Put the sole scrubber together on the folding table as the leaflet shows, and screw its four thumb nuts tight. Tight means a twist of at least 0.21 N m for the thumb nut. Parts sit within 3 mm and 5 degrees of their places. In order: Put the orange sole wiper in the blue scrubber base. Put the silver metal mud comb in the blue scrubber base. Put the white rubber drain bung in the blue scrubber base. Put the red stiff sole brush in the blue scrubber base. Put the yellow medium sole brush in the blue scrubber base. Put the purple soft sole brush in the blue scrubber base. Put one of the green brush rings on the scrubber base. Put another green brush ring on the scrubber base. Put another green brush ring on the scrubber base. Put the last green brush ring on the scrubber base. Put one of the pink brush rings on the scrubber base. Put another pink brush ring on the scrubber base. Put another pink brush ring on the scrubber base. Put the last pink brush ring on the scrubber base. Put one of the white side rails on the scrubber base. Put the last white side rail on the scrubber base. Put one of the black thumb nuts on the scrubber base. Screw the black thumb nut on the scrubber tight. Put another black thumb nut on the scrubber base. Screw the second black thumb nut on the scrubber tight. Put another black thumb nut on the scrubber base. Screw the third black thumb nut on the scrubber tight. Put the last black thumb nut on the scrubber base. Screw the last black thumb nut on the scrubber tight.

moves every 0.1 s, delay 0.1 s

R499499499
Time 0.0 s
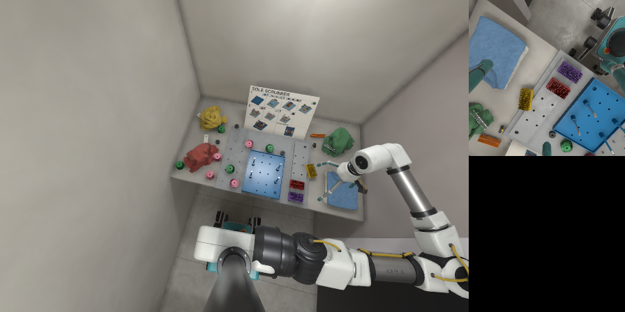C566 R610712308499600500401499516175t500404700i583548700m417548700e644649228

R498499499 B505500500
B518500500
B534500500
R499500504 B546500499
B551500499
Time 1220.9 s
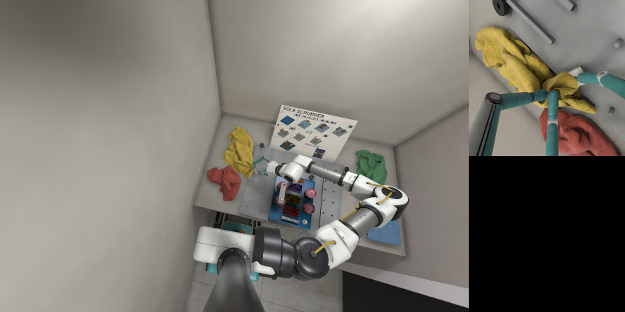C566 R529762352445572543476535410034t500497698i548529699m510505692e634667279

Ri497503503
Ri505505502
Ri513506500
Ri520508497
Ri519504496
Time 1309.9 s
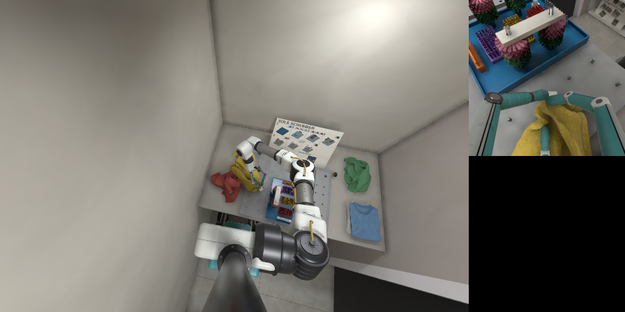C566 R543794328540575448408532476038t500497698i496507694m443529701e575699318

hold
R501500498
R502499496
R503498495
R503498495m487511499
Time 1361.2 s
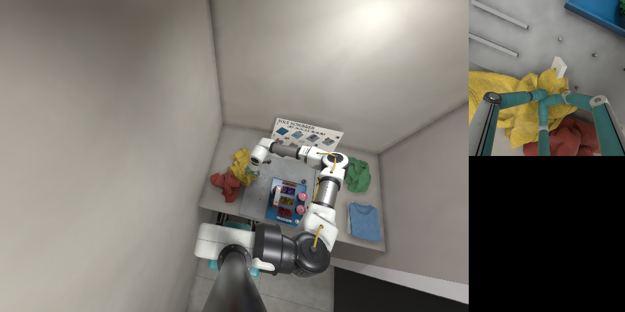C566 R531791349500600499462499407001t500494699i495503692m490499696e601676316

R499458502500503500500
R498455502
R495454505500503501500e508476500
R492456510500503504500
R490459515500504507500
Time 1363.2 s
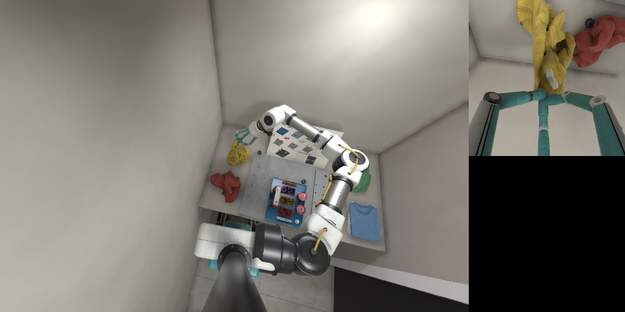C566 R506733380449586508449477417001t500494699i495503692m490499696e607665314

R466485525501504509500
R465486526501504508500
R465487525500504508500
R464487525500504508500
R464488525500504509500
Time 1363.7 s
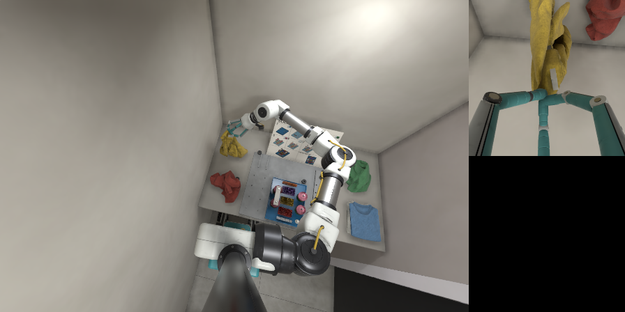C566 R492728391440579511447471420001t500494699i495503692m490499696e598668320

R464487525501504509500
R465489525501504508500
R468500522501504507500
R473514517500503506500
R480529511
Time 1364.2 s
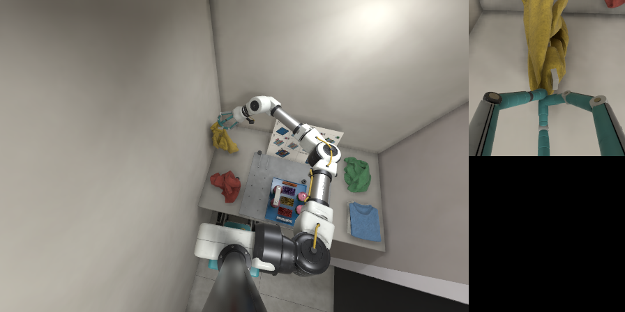C566 R478726400432572514447465423001t500494699i495503692m490499696e587673325

R488537506
R492543502501501501500
R495545500
R497545499
R500544498
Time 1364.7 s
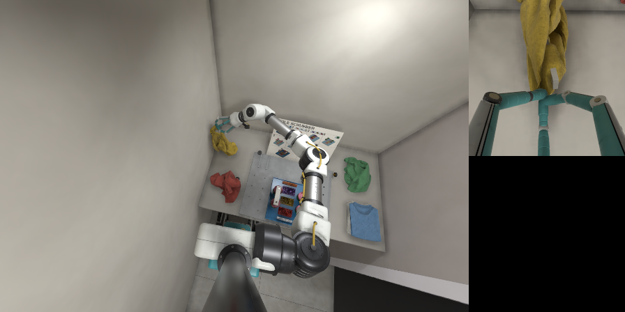C566 R475741402431571515447464423001t500494699i495503692m490499696e583681324

R505544497
R509544497
R512544496
R513544496
R513543497
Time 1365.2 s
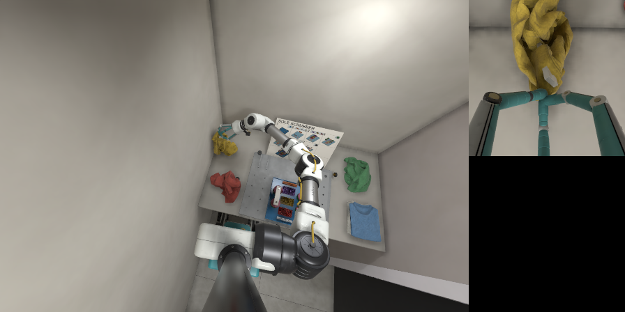C566 R478761402431570515447464423001t500494699i495503692m490499696e580693320

R515541498
R518539496
R523538494
R527536493
R528534494
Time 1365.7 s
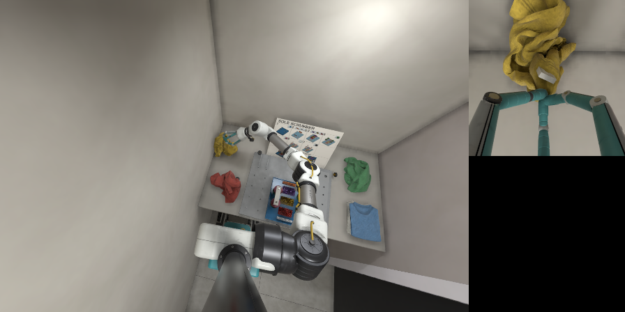C566 R485776401431570515447464423001t500494699i495503692m490499696e580700316

R527532495
R523529496
R519525495
R516520496
R513515496
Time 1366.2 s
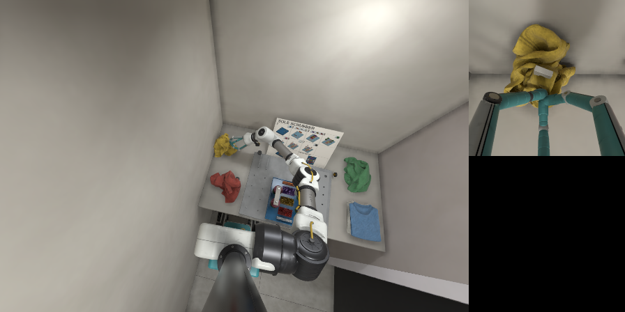C566 R496789399431570515447464423001t500494699i495503692m490499696e581707311

R510510497
R505506497
hold
hold
hold
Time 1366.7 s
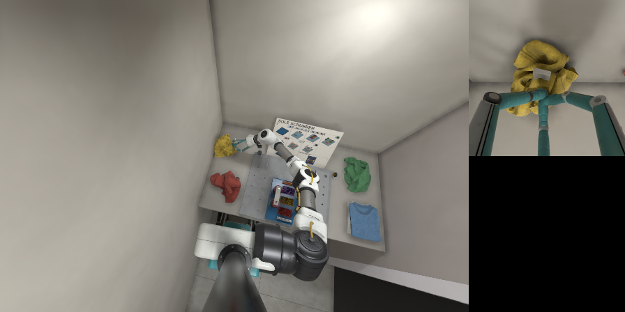C566 R499792398431570515447464423001t500494699i495503692m490499696e581708310

hold
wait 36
R497499500500500501500
R496500501500500502500
R493501502501500503500
R492501503502501504500
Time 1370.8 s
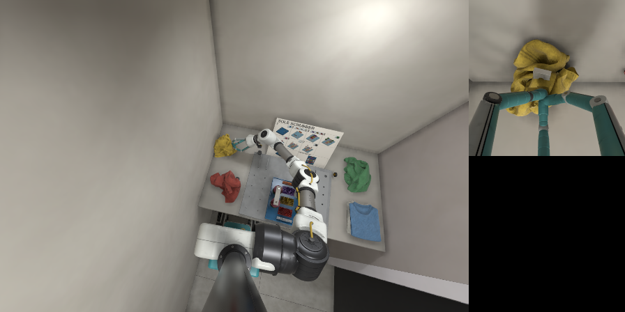C566 R498792399430570515447464423001t500494699i495503692m490499696e579709310

R490501504502501506500
R489501505502501507500
R488502505501500506500
R487502505501501505500
R486502505
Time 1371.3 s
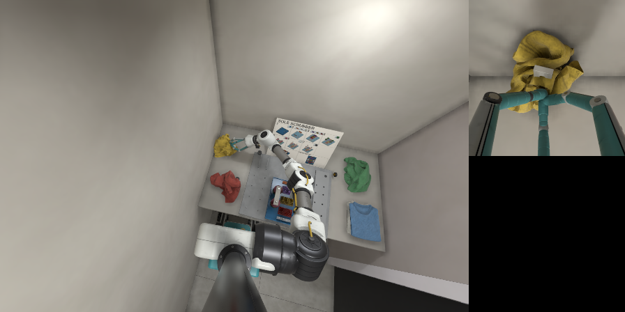C566 R494793401425564517450461423001t500494699i495503692m490499696e575712309

R486503504501501502500
R486502504
R487503503
R487502502
R489502502
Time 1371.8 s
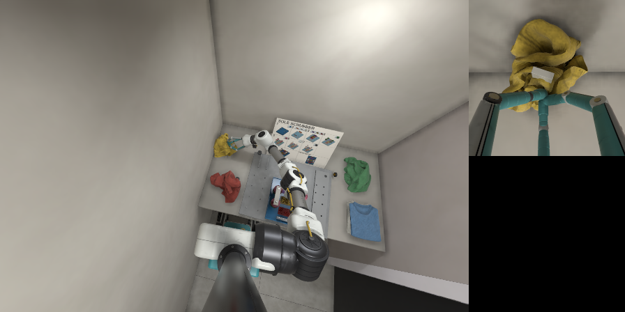C566 R489794403423561518451460423001t500494699i495503692m490499696e567713310

R490501502
R492501502
R493501501
R494501500
hold
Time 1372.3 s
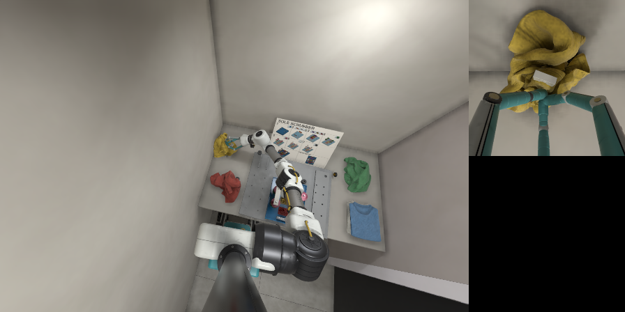C566 R486795404423561518450461423001t500494699i495503692m490499696e562713312

hold
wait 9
R499498499
Re501501502
Re505504502
R499498499e509507502
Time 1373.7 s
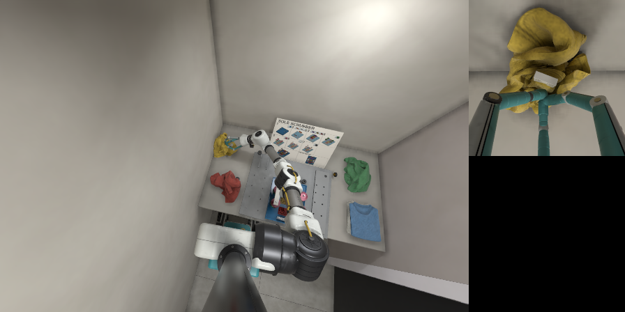C566 R485795404423561518450461423001t500494699i495503692m490499696e562713312

Re513510501
Re515512502
Re517515502
Re518516502
Re518517503
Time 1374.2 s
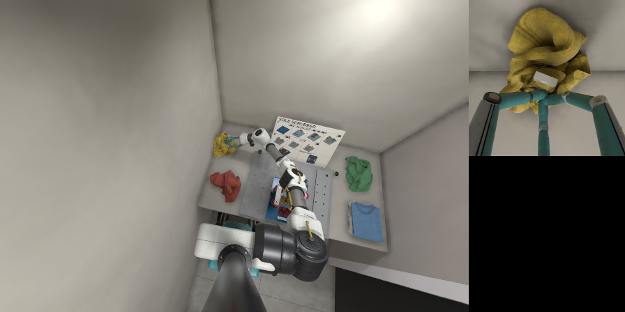C566 R485789404423562518450461423001t500494699i495503692m490499696e569711312

Re518517503
Re517517503
Re516516504
Re514516504
R499498499500499500500e513515504
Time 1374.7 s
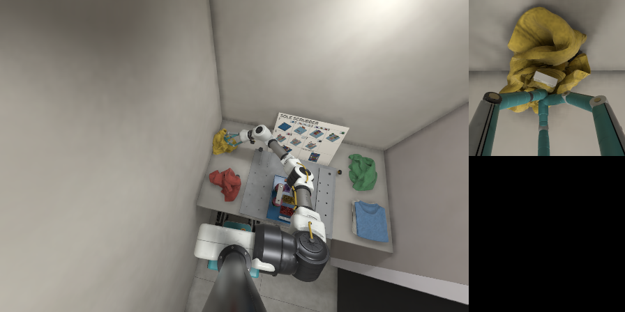C566 R485778404423562518450461423001t500494699i495503692m490499696e577707312

Re513516504
Re513517504
R498499499e513517504
Re512515504
Re510513504
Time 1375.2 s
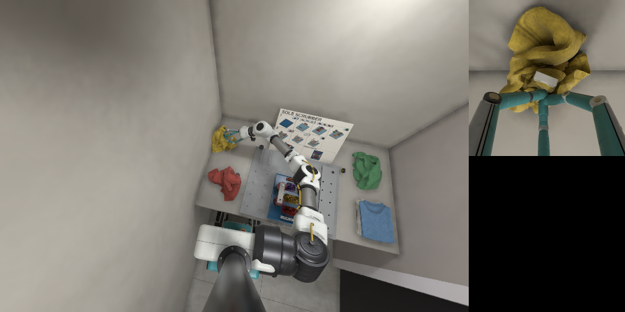C566 R485767403423562518450461422001t500494699i495503692m490499696e582703313

R499499499
Re505508502
R499500499
hold
hold
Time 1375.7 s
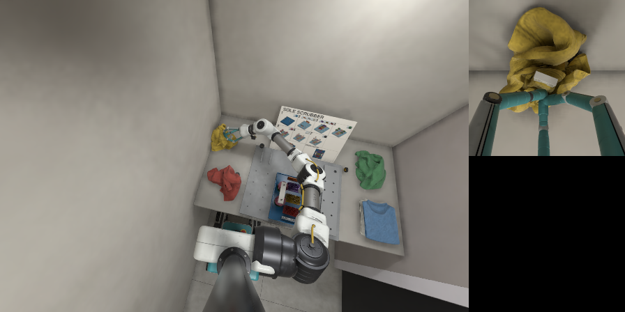C566 R485761401423562518451461422001t500494699i495503692m490499696e585699312

hold
R498500501
R498500504
R497500506
R496500507
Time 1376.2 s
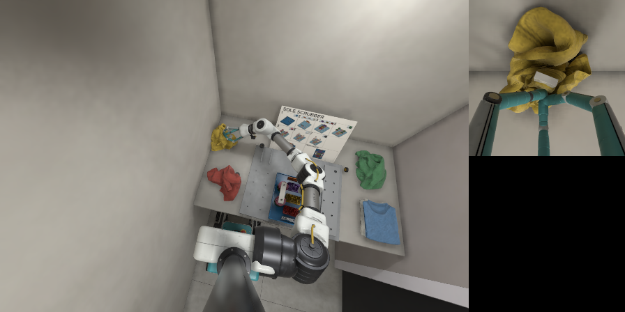C566 R484761402423561517451461422001t500494699i495503692m490499696e583699313

R497500505
hold
hold
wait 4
R498500499
R496500500
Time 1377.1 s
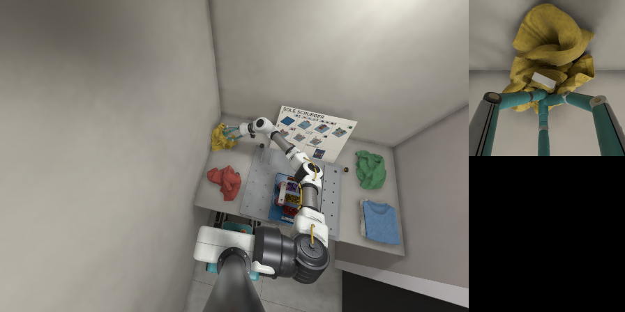C566 R484761404423561518451461422001t500494699i495503692m490499696e582699314

R495501500
R495500500
hold
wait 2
R497500500
hold
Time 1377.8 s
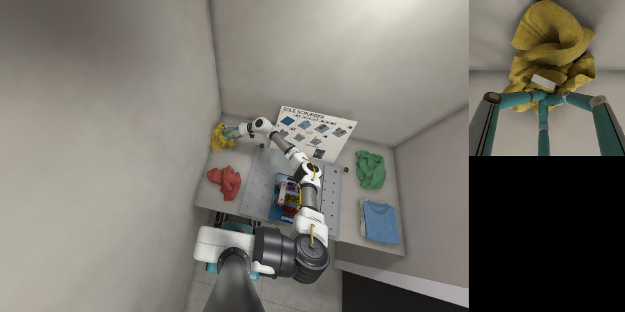C566 R483761404423561518451461422001t500494699i495503692m490499696e580699314

R496500500
R496500500
hold
hold
hold
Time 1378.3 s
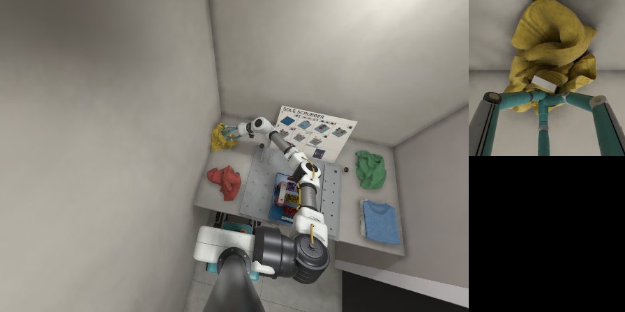C566 R482762404423561518451461422001t500494699i495503692m490499696e579699314

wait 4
R497500499
R496500500
R495501500
R495501500
hold
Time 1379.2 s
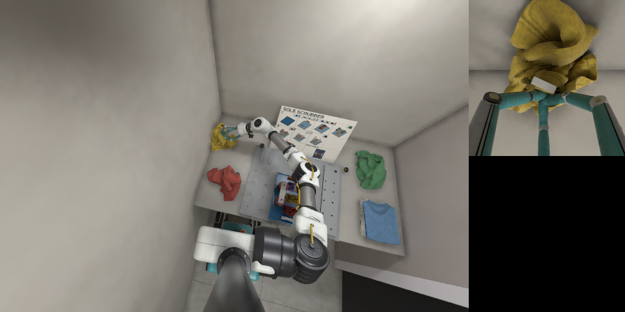C566 R481762405423561518451461422001t500494699i495503692m490499696e579699315

R497500499
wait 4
R497499500
R496500500
R495500500
R495501500
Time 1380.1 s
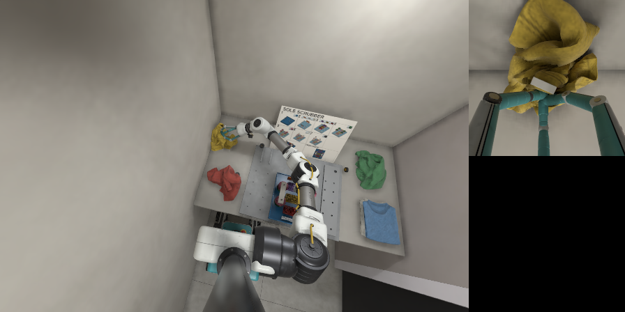C566 R480762405423561518451461422001t500494699i495503692m490499696e577700315

hold
hold
hold
hold
hold
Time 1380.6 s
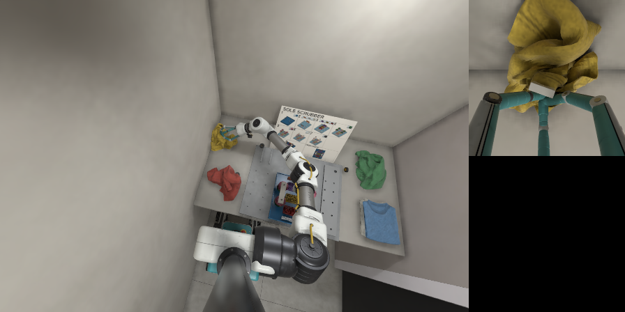C566 R479763405423561518451461422001t500494699i495503692m490499696e577700315

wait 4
R497500499
R496501500
R496502500
R495502500
hold
R496501499
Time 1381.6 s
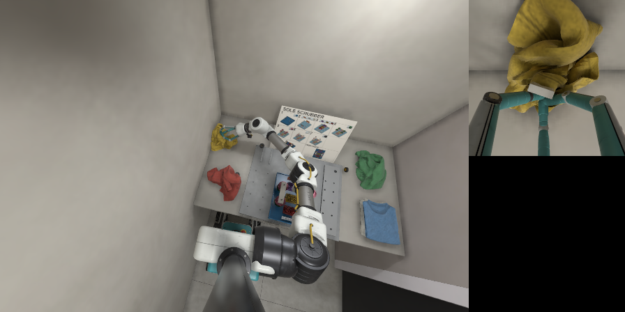C566 R479763405423561518451461422001t500494699i495503692m490499696e576700315

hold
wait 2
R496501499
R495501500
R495502500
R495503500
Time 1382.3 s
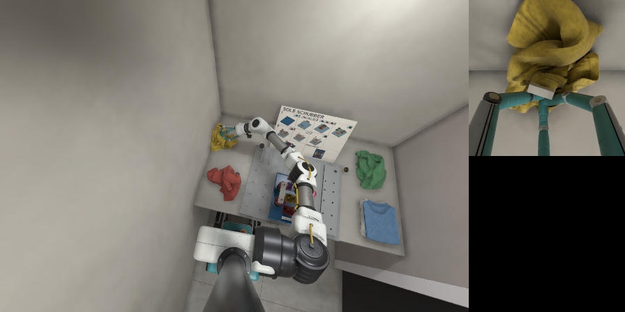C566 R478764406423561518451461422001t500494699i495503692m490499696e575700316

hold
hold
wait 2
R496502499
R495502499
R494503499
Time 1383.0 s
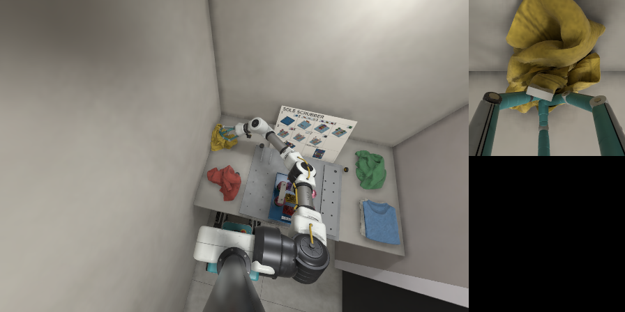C566 R478764406423561518451461422001t500494699i495503692m490500696e574700316

R494503500
hold
hold
hold
hold
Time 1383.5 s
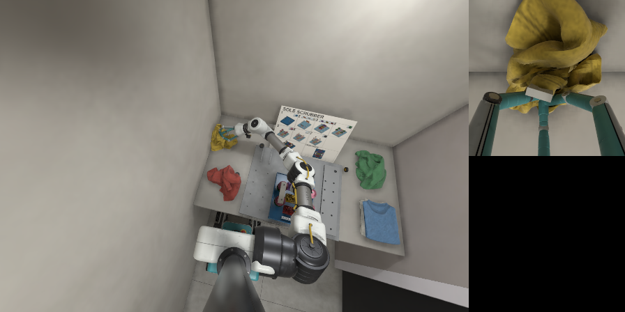C566 R477765406423562518451461422001t500495699i495503692m490500696e573701316

hold
hold
R494502499
R494503499
R493503499
R493504499
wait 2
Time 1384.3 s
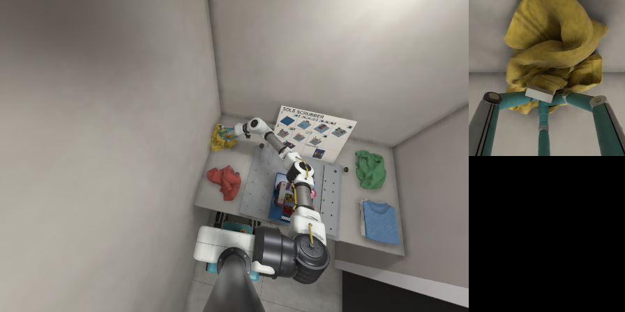C566 R476766406423562518451461422001t500495699i495503692m490500696e572701316

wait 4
R493502499
R493503500
R492504500
R492504500
hold
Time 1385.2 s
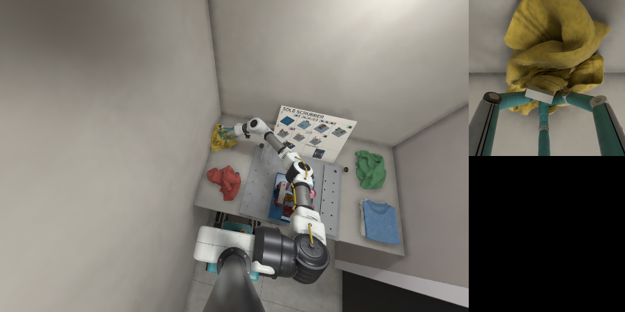C566 R476766407423562518450461423001t500495699i495503692m490500696e571701317

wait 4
R493503498
R492504498
R491505499
R490506499
hold
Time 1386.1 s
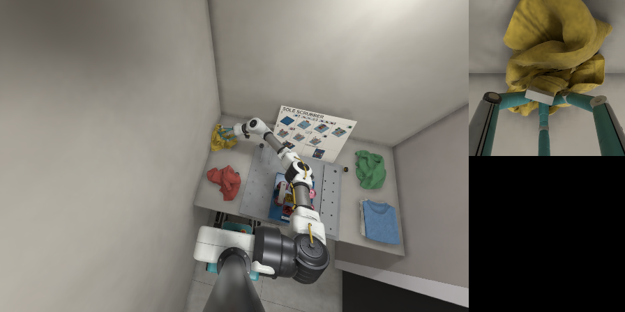C566 R475767407423562518450461423001t500495699i495503692m490500696e570701317

hold
R492503498
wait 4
R491504498
R491505498
R490506498
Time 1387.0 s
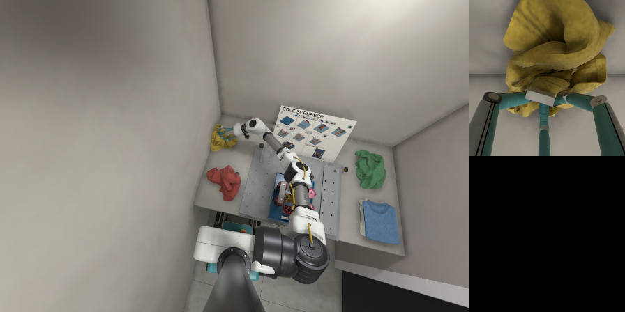C566 R474767408423562518450461423001t500495698i495503692m490500696e569701317

R490506498
R490506498
hold
R490505498
hold
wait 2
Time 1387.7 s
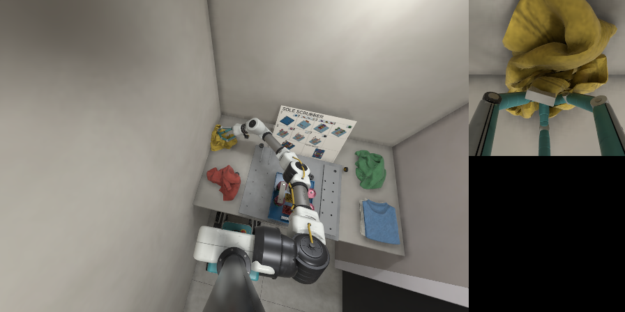C566 R474768408423562518450461422001t500495698i495504692m490501696e567702317

hold
R490505498
R489506498
R491506498
R490507498
hold
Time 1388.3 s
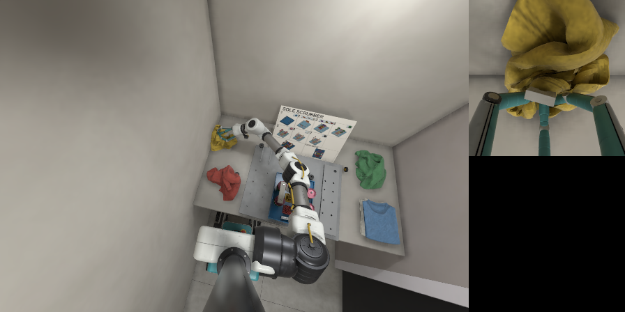C566 R473768408423562518450461423001t500495698i495504692m490501696e567702317

hold
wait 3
R489505497
R488505498
R487506498
R486506498
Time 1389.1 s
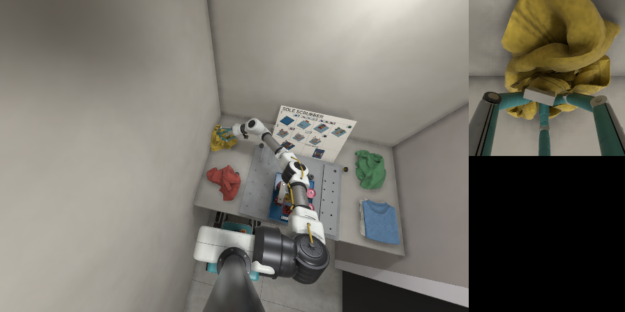C566 R473769408423562518450461423001t500495698i495504692m490501696e566702317

hold
hold
hold
R486506497
R485507497
R484507497
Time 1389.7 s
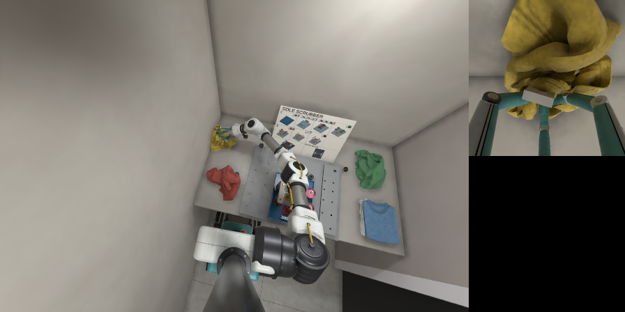C566 R472769409424562518450461423001t500495698i495504692m490501696e564702318

R484507497
hold
hold
hold
hold
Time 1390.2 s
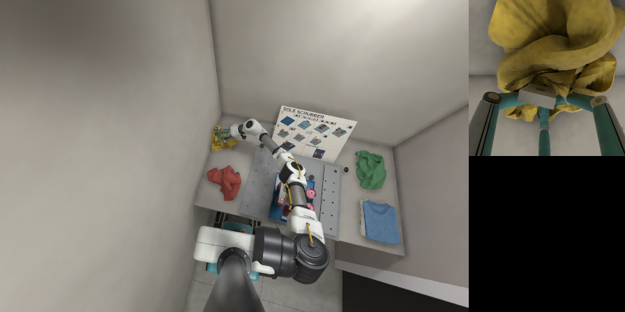C566 R470770408423561518451461422001t500495698i495504692m490501696e564702317

R497501498499500499500
R497499497499500497500
R498496497499500495500
R498494496499499494500
R500492496498499492500
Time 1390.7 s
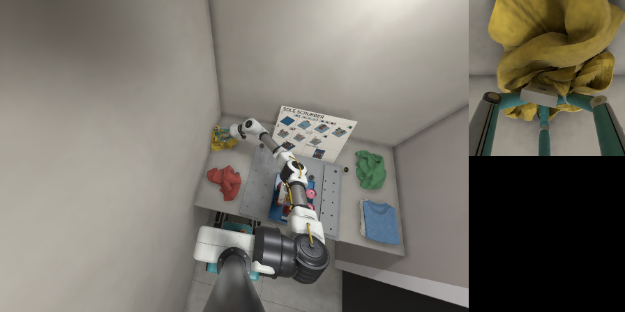C566 R471769407426565518449462423001t500495698i495504692m490500696e566700318

R500490495498500492500
R501488494497500491500
R502488493498500491500
R502489491498500492500
R502492488498500492500
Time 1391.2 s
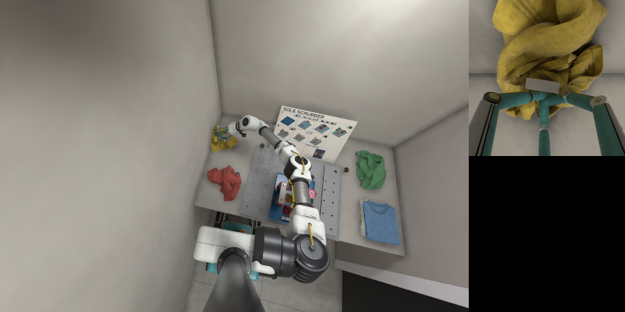C566 R472766405434573516445466424001t500495699i496504692m490500696e569693321

R501493486498500494500
R501495485498500494500
R501496484499499495500
R501496484499499495500
R502496484499500495500
